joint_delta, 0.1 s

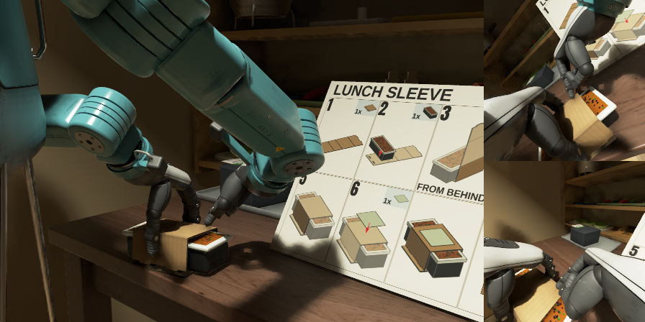R joints 51 -12 -80 26 116 -52 -46, 362 147 63, -59 27 -76, 42 91 0, 0, tips 21 44 80, 17 48 125, 6 44 74. L joints -6 9 -43 106 -42 -93 89, 305 155 42, 6 6 -100, -67 -74 -8, 79, tips 15 2 125, 21 -92 126, 4 -93 126. Torso joints 404. Base. Camera 237 -647 310, 21 96 -19, 98 -22 -1

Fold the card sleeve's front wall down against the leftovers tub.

R498498499494498501496500t500500500i498510502m500500500 L500500500500500500500487t500491501i500508500m500503500 B500500500
